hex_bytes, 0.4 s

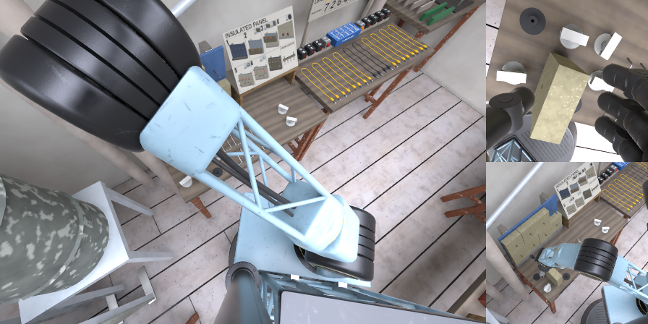R -264 780 428, 2 98 21, 62 -18 76, 63, tips 0 -45 176, 30 42 178, 0 42 178, -30 43 178. Base. Camera 1015, 0 91 42, 100 0 0

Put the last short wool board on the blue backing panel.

6BA7F584D66063DAA2947800800800800800800800800800800800800800800800
